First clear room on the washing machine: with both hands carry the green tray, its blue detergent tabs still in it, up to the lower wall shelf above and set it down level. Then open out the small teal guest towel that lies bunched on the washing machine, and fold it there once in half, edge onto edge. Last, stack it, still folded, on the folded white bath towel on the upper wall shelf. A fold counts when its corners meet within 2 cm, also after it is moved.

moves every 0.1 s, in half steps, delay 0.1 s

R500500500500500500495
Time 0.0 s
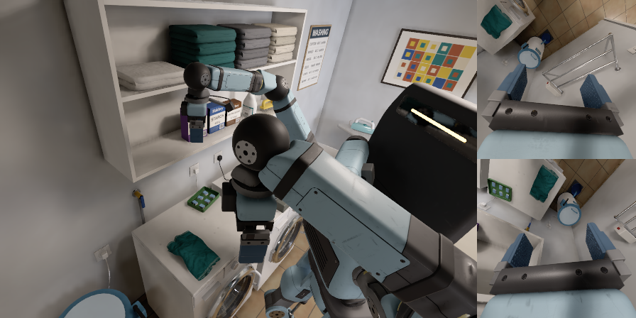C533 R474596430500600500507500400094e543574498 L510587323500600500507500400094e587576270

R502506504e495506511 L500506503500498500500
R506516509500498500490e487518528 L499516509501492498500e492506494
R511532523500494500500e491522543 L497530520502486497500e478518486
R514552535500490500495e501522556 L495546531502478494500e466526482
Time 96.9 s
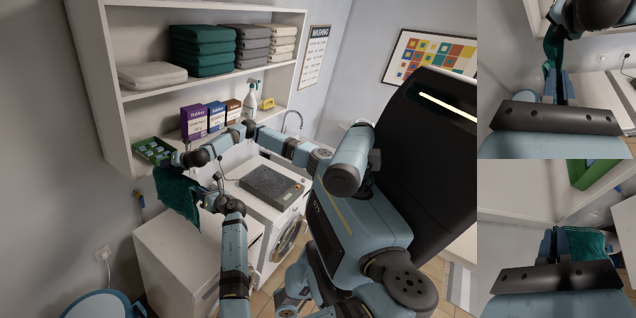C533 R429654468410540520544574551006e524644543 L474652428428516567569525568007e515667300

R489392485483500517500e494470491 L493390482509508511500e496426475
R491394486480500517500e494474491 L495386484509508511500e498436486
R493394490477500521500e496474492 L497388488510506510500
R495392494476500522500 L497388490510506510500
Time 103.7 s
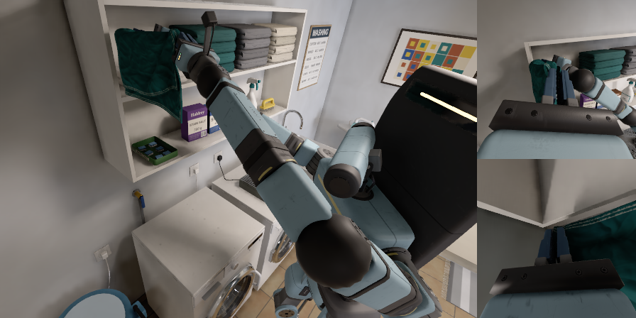C533 R419531466404475511473591468007e513610516 L464526427449468580577526559007e538574308

R426506567e500498497 L433502560
R428506561 L433500555
R429504560 L434498553
R428506561 L433500555
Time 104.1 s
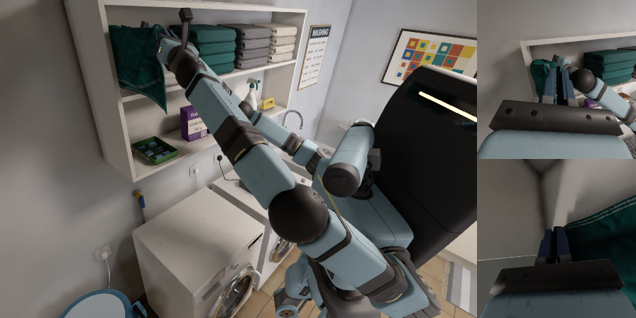C533 R405531480404475511473591468007e512610515 L449526441450468580577526559007e531578328

R436508564503502500500 L439502557
R446508564504502498500 L449504559
R473508564505502496500 L477506558
R506510564509502494500 L510508557
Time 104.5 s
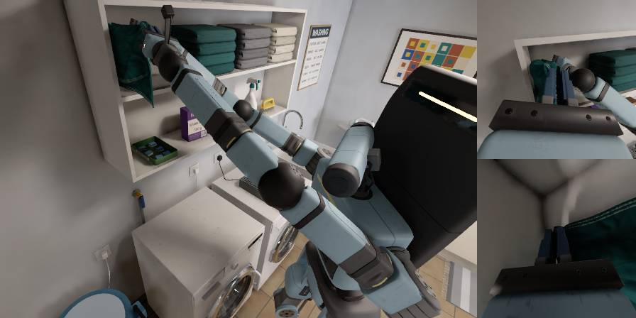C533 R393531493403477511474591469007e511607510 L437527454450468580577526558007e530585356

R530510561514502491500 L531508552
R539512556518502489500 L542510551
R533516549521502485500 L537516544
R522522541523500482500e529496546 L527520537502500501500
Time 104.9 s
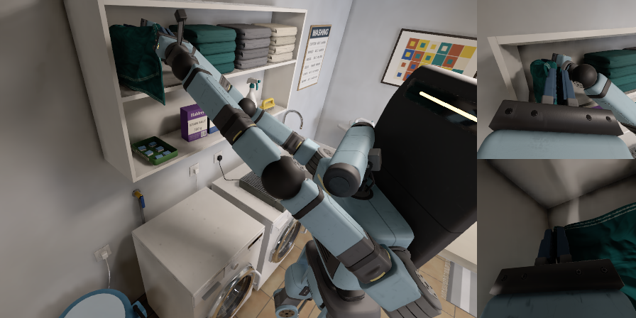C533 R400533506402483509481596478007e516608520 L444529466450468580577526559006e532587365

R515526533528500478500 L520524530
R513528529531502475500 L517528525
R513526527531502475500 L518528523
R514524525531500475500 L518526523
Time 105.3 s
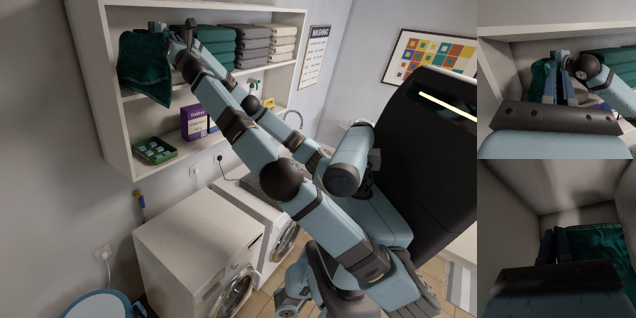C533 R404537513400498508498600497006e521606528 L449534473449468580576526559006e531587364

R514526528531500475500 L517526525
R515526531531502475500 L517528525
R513528527532502474500 L517528525
R511528525532500474500 L513528522
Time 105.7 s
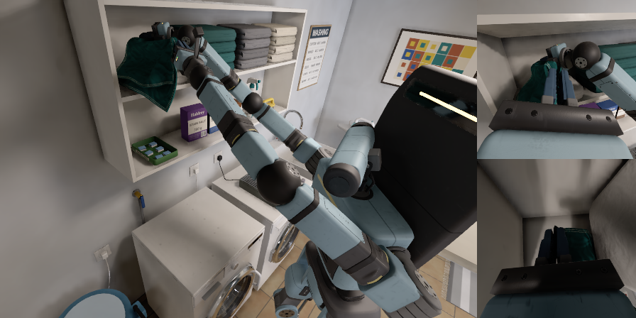C533 R408542518401514509516597519006e524604531 L453540478450467580577526559006e530589364

R509526521531500475500 L512528521
R510526520531500475500 L513528519
R509524519531500475500 L513526519
R509522519531502475500 L511526518
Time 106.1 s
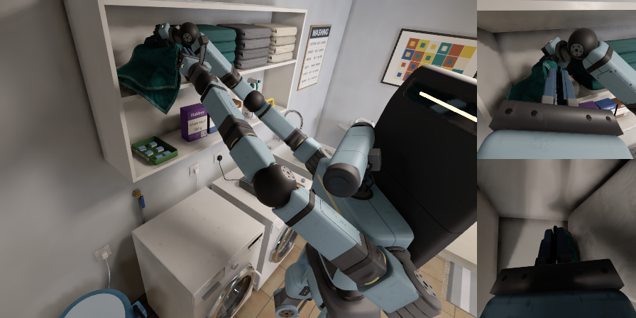C533 R411547523406530514533585540006e526602532 L456545483450467580576526559006e528592364

R510522517531502475500 L513526519
R510522517529500474500 L513524519
R510522517529500474500 L513524519
R510520517529500477500 L513524519
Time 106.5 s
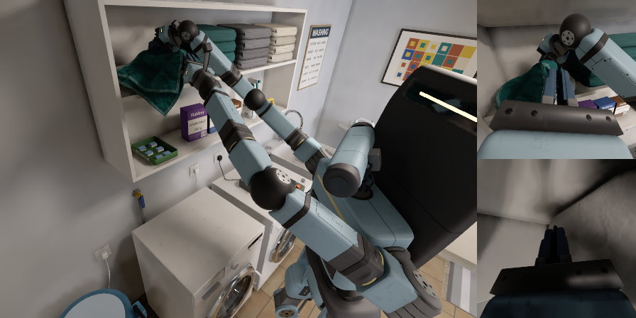C533 R413552527413544523548566557006e527599530 L459551487450467580576526559006e526595365

R510522517529500477500 L511524515
R509524514528500476500 L511526515
R507524510529500474500 L511528515
R507526510531500475500e502490494 L509528514
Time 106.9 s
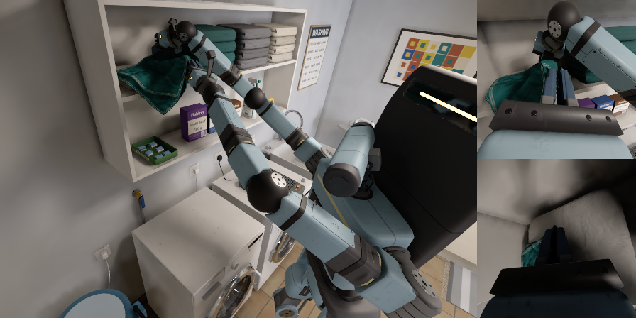C533 R416557530422553533559543569006e527597529 L461556491450467580576526559006e525599366

R507526510529502477500e504492498 L511528513e494512501
R506524512525502479500 L511526513
R506518509520500483500 L507520510
R502516507515500486500 L506514509
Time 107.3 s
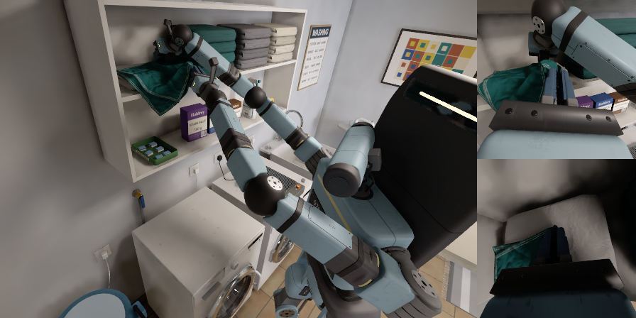C533 R417562532432557545564517575007e527596528 L463562494450467580576526559006e524602367

R501512506509500491500 L504508505
hold
hold
L499500504
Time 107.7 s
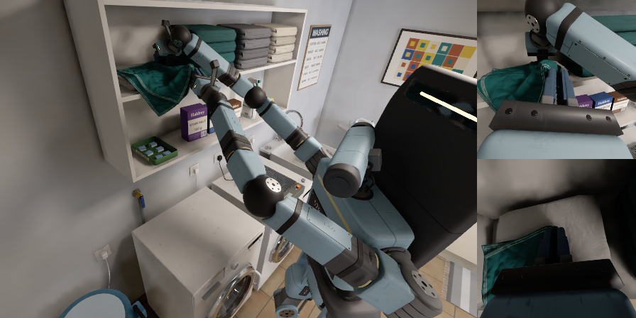C533 R417563532434558548565510576007e527596528 L464564494450467580576526559006e523603367

hold
hold
hold
hold
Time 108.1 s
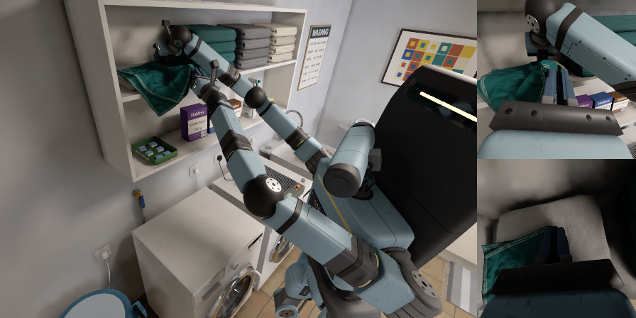C533 R417563532434558548564511576007e527596528 L464564494450467580576526559006e523603367

hold
hold
hold
L500500503500500500510
